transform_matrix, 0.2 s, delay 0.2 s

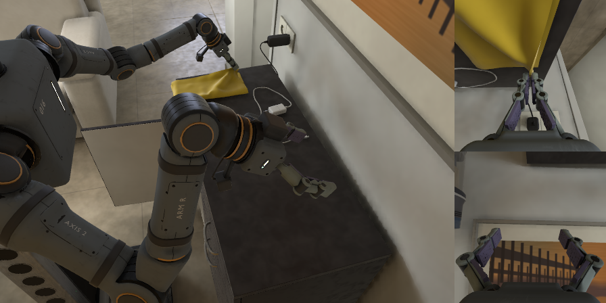R 598 -298 1265, 85 0 -53, -1 100 -1, 106. L 653 532 929, 53 8 -84, -11 99 2, 3. Camera 388 -619 1671, 13 67 -73, 98 -21 -1
right matrix: -0.530 -0.006 0.848 0.598 -0.008 1.000 0.002 -0.298 -0.848 -0.005 -0.530 1.265; gripper: 0.106
left matrix: -0.841 -0.111 0.530 0.653 -0.082 0.994 0.078 0.532 -0.535 0.022 -0.845 0.929; gripper: 0.003

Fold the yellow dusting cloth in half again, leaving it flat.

left matrix: -0.846 -0.111 0.521 0.654 -0.082 0.994 0.077 0.539 -0.526 0.022 -0.850 0.907; gripper: 0.001
